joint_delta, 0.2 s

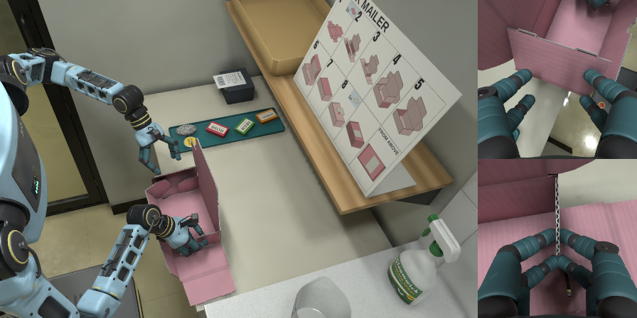R joints 11 22 -52 107 -12 -78 153, 459 -95 826, 61 -9 -79, -13 -99 2, 0, tips 19 -6 128, 19 6 129, -19 6 128, -19 -4 128. L joints 12 60 -34 125 63 -57 66, 418 150 920, 31 -50 -81, -91 -40 -10, 60, tips 19 38 131, 19 -38 131, -19 -38 131, -19 38 131. Torso joints 761. Base. Camera 340 -638 1906, 24 58 -78, 95 -31 6

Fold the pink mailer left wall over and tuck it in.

R496500495487494514508500t500516491i500474483m500474483r500524484 L519443506373717479397501t500500500i500500500m500500500r500500500 T499 B500500500
